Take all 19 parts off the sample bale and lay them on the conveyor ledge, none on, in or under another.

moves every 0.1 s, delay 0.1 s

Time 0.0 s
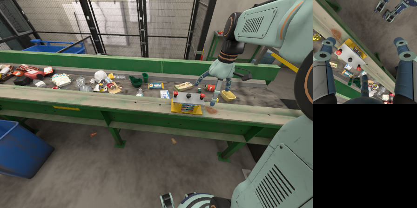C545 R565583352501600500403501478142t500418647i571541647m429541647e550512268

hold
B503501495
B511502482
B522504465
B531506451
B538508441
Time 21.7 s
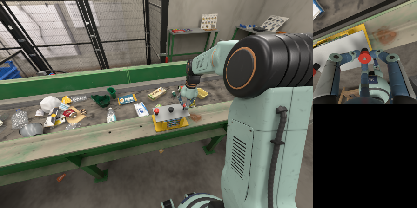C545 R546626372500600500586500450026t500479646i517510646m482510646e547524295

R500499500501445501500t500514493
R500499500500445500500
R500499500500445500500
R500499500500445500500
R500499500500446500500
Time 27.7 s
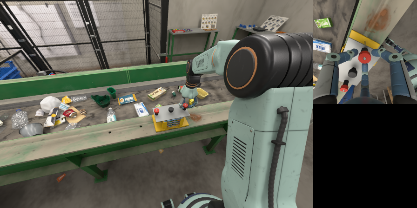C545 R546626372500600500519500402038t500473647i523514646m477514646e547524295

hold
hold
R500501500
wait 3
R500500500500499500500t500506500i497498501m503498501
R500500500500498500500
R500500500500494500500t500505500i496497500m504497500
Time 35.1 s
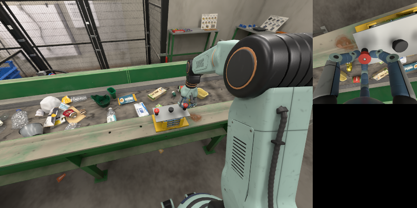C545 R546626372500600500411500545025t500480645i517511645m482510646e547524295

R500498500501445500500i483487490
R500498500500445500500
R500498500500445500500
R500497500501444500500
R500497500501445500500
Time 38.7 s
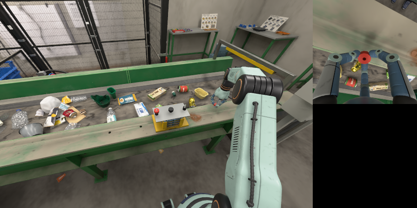C545 R611652396500600500400500493025t500479646i518510645m483509645e579560322

R499507500
hold
hold
Rt500508497i490494496m509494496
Rt500501500i499500500m501500500
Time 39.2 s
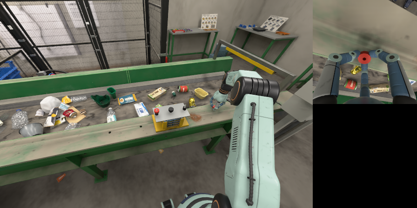C545 R611656396500600500400500494025t500479645i518510645m483509645e579561323

Rt500498500i502501500m498501500
Rt500496500i503502500m497502500
Rt500493500i506503500m494504500
Rt500492500i507504500m493505500
Rt500492501i507504501
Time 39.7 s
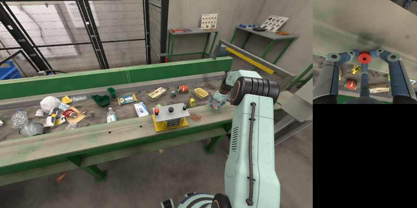C545 R611656396500600500400500493033t500475646i521512646m479511646e579561323

Rt500494501i506504501m496503501
Ri503502501m499501501
Rt500505499i493496498m507496498
R500496500t500513496i484491494m516491494
R500486500t500518494i478487490m521488490
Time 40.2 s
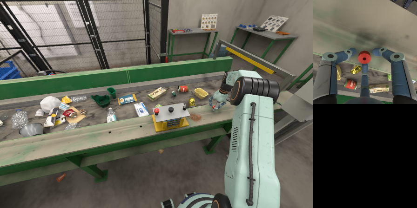C545 R611656396500600500400500493039t500470646i523513645m477513645e579561322

R496472499500503500500t500497502i506504503m494504503
R489460495500508500500t500493503i511506504m488506504
R479456491500514500500t500492503i512507504m487507504
R467458486499521500500t500497501i505503501m495503501
R459463482499527500500i501500500
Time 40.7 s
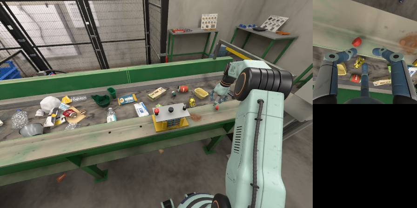C545 R606640394500600501400500505044t500470647i526515647m474515647e575551317

R454467480499532500500t500501500i499499500m502499500
R453472479499534501500
R450474479499535501500i499500500
R448478480499535501500
R447484481499534501500
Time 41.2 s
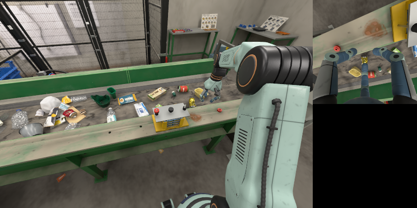C545 R581623383500600501420500560045t500470647i527515647m474515647e561532304

R445489482499531501500
R444494483499527501500
R451499485499521501500
R460503488499513500500
R474505493499506500500
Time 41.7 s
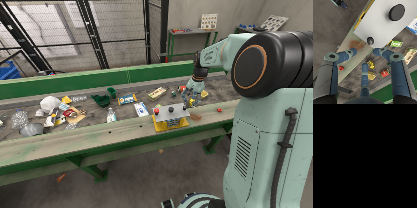C545 R553617374500600501462499593044t500470647i526515647m474515647e549523293

R489506497499502501500
R497505499
hold
hold
hold
R500510500
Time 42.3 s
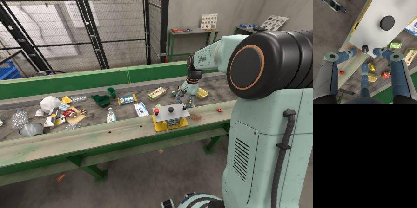C545 R546620372500600500468500595044t500470647i526515647m474515647e547523293

R500519501
R500522501
R500522500
R500518499
R500511500
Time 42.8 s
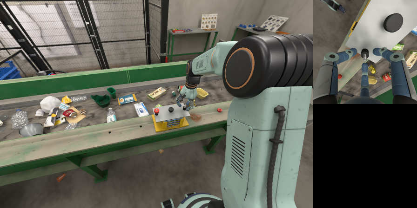C545 R546628372500600500468500595044t500470647i526515647m474515647e547525296

R500505500
hold
R500500500
hold
Rt500507500i494497500m506496500
Rt500513500i489494500m511493500
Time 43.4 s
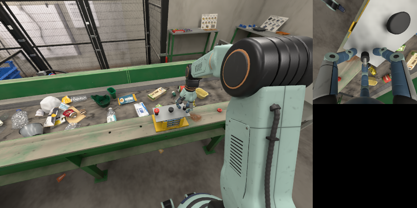C545 R546632372500600500467500595044t500470647i526515647m474515647e547526297

Rt500513500i489494500m511494500
Rt500504498i496497498m505498498
Rt500509496i489493495m512494494
Rt500504498i496497498m505497498
Rt500510497i489494495m511494495
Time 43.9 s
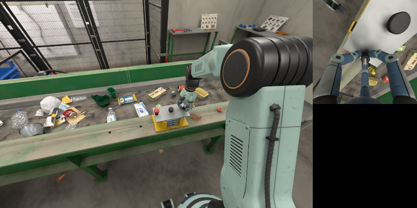C545 R546632372500600500467500595018t500483646i516509645m486508645e547526297

Rt500515494i482490490m518490490
R500499500t500517492i479488487m521488487
R500492500
R499484500t500515492i480488488m519489488
R499476500i481489489m519490489
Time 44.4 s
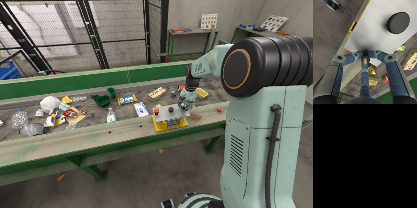C545 R546631372500600500467500595015t500486646i515509646m487507645e547526297

R500472501t500514492m519491489
R506476502
R510482503t500514493i482489489m518491489
R508491502i481489489
Rt500514493i480488488m519490489
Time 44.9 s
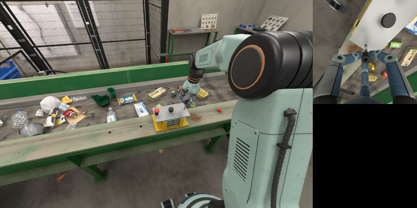C545 R548618373500600500468500595015t500486646i515509646m487507646e548523293

Ri481488488
hold
R502500500500501500500i482489489m518491489
R515500503500505500500
R530501507500510500500
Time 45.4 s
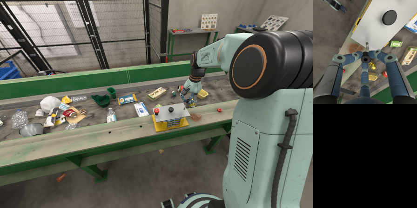C545 R550617373500600500469500595015t500486646i515508646m487507646e548523293

R546502511500519500500
R557502514500526500500
R560504513500531500500t500513493i482490490m518492490
R561507512500535499500
R561515508500537499500
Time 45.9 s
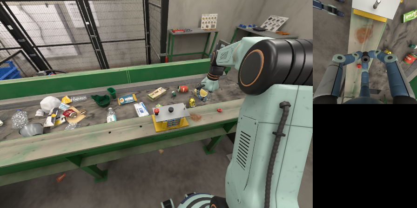C545 R577619379499600500514500599015t500486646i515509646m488508646e557527299

R558523503500537499500
R554531499500536499500
R550537497501533499500
R543544497501529499500
R534547497500523499500
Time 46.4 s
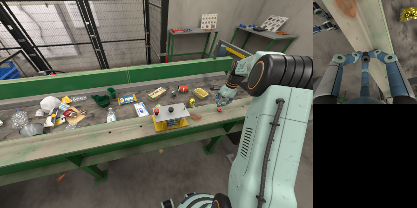C545 R607634380500600500572500570015t500486646i515509646m488508646e572537307

R522548498500514500500
R508542500501505500500
R502530499
R500517499
R500507500500500499500
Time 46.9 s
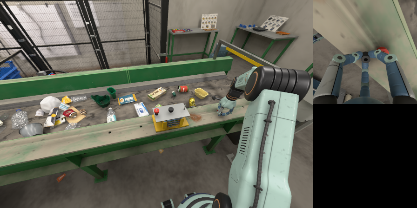C545 R615655379499600500583501556015t500486646i515509646m488508646e580548314

hold
hold
Rt500510496i486492493m514494493
Rt500503499i495497498m505498498
Rt500499500i501500500m499500500
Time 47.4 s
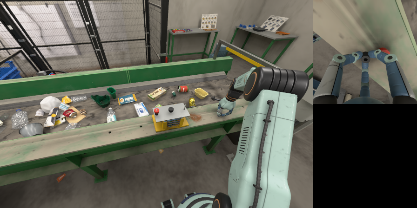C545 R615656379500600500583500556015t500485646i515509646m487508646e580549314

Rt500497500i503502500m497502500
Rt500495500i504502500m496502500
Rt500483500i514508500m485509500
Rt500480500i516510500m482510500
Rt500482500i516509500m483509500
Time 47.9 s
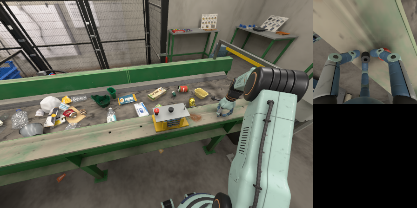C545 R615656379500600500583500556036t500473646i523513646m479513646e580549314

Rt500491500i511507500m488506500
Rt500501500
Rt500505500
Rt500505501i500500501m499501501
Ri500500501
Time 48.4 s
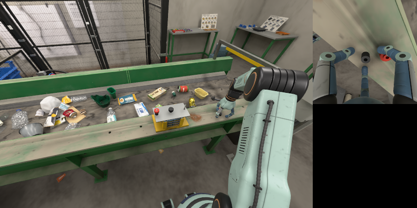C545 R615656379500600500583500556062t500465646i536521646m465520646e580549314

Rt500502500i497498501m502499501
Ri496498500m503498500
Ri496497500m504498500
Ri496497500m504498500
Ri496497500m504498500
Ri496498500m499501500
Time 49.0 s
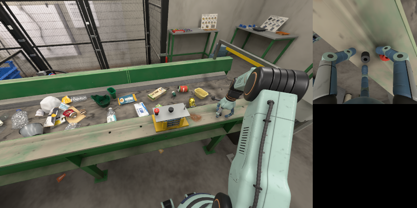C545 R615656379500600500583500556055t500467646i532519647m468518646e580549314

Rt500506498i492496498m507496498
Rt500513496i485491495m516491495
Rt500517494i480488492m522488492
R500498500t500493502i504503502m496502502
R500489500
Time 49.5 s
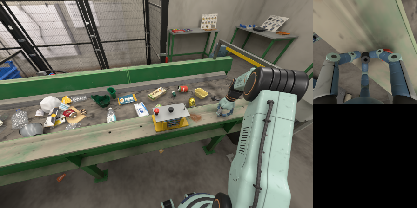C545 R615656379500600500583500556020t500481642i515509641m485509641e580549314

R498477500i513508505m487507505
R491464500500504500500t500496501i506503502
R480455499500508500500i502501500
R467455499500513500500
R456461498500517501500
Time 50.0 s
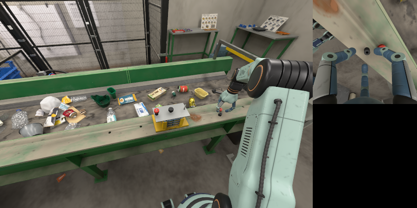C545 R609639379500600501588499548050t500467647i529517647m471516647e576541309

R450466498499520501500
R448470497499521501500
R446473496499523500500
R445477495499525500500
R441483493500527501500
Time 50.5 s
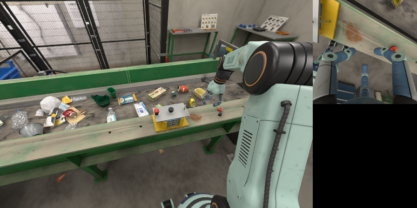C545 R581622377501600500600499510051t500467647i529517646m471516647e561529300

R442490491500526501500
R440494489499527501500
R441498488499527501500
R440499488500526501500
R440500487500525501500
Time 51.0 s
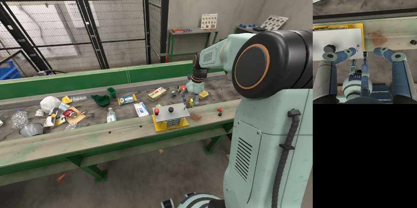C545 R552618372500600500594500465051t500467647i529517646m471516647e549522292

R441500487499524501500
R441499488499522501500
R442499488500520500500
R442500487500518500500
R449502489499513501500
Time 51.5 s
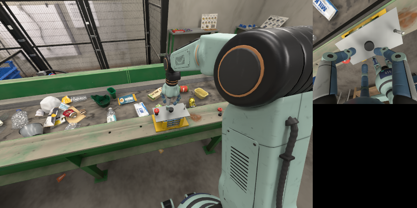C545 R516617365501600501568500426051t500467647i529517646m471516647e539521288

R461504492499509501500
R476505495
R490506498
R497504499500500501500
hold
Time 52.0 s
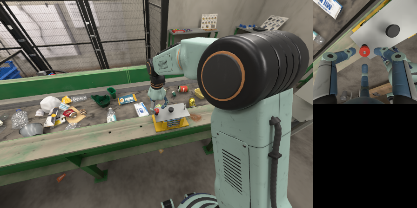C545 R501620362500600500559500419051t500467647i529517646m471516647e533523289

hold
hold
R501510501500501500500
R501519501500502500500
R500518501
R500512500
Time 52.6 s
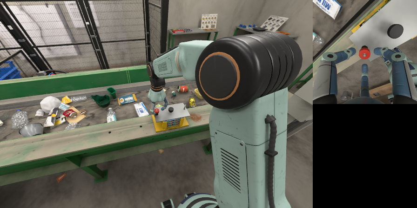C545 R501624362500600500558500418051t500467647i529517646m471516647e532524291

R500506499
hold
R500500500
hold
Rt500506500i495497500m506497500
Rt500512500i490494500m511494500
Rt500511500i490494500
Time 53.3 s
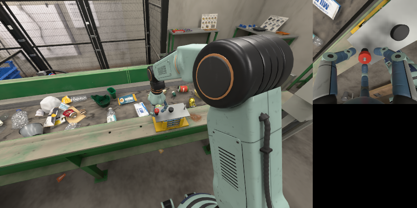C545 R501627362500600500558500418048t500468647i528516646m472516647e532524292

Rt500504499i495497499m506497498
Rt500503500i497498500m503498500
Rt500506498i494496497m507496497
Rt500511496i487492494m513492494
Rt500515493i482489490m518489490
R500500500500499500500i483490491m517490491
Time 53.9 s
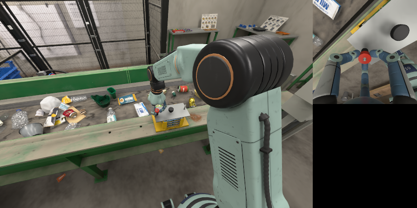C545 R501627362500600500558500418026t500479646i518511646m483510646e532524292

R500499500500492500500t500513494i485491492m516491491
R500499500500483500500
R500499500501466500500
R500499500501449500500
R500499500500443500500
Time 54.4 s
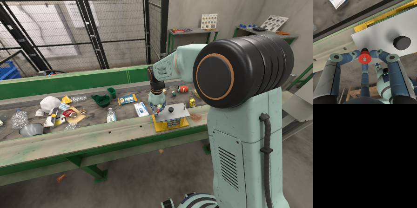C545 R501627362500600500578500438025t500479646i517511646m483510646e532524292

R500499500500441500500
R500499500500441500500
R499499500500442500500
R499499500500442501500
R499499500500442501500i485489491m516490491
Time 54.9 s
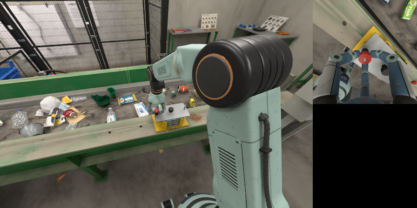C545 R501627362501600500591499542025t500480646i517511646m483510646e531525292

R499499500501441500500
R499499499501442500500
R499499499500442500500
R499499499500441500500
R500499499500440500500
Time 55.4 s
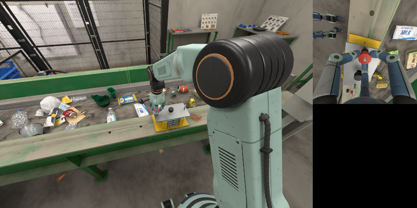C545 R501627362500600501493500600025t500480646i517511646m483510646e531524292

R500499499500441500500
R500499499500442500500t500513494i486488491m517490490
R500499499500442500500
R500499499500441500500
R500499499500442500500
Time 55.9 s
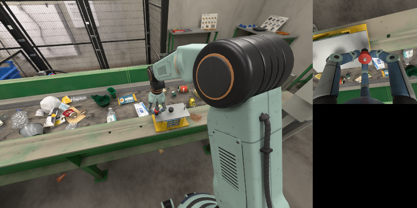C545 R501627362500600501407500538025t500479646i517511646m483510646e532524292

R500499499500441500500
R500499499500441500500
R501499499500442500500
R501499499500442500500t500515493i485488491m518490490
R501499499500442500500
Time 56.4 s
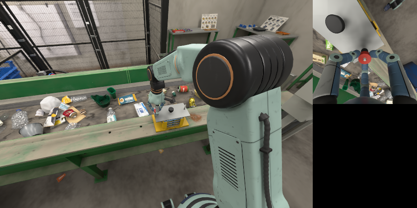C545 R501627362500600500425500434025t500479646i517511646m483510646e532524292

R501499499501440500500
R501499500501442500500
R501499500500447500500
R500499500500466500500
R500499500500488500500
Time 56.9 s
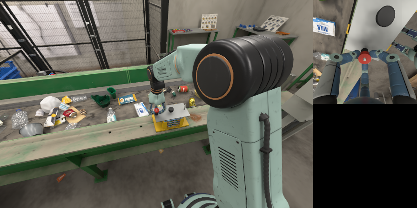C545 R501627362500600500518500402025t500479646i517511646m483510646e532524292

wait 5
R501498500
hold
hold
R500499500500502500500t500507497i492494496m509495496
R500499500500508500500t500499500i499500500m501500500
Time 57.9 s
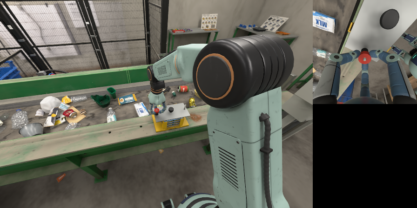C545 R501627362500600500523500403025t500479646i518511646m483510646e532524292

R501498500500526500500t500498500i502501500m498501500
R501499500500545500500t500496500i503502500m496501500
R500500500500553500500
R500500500499554500500
R500500500499556500500t500499500i501501500m498501500
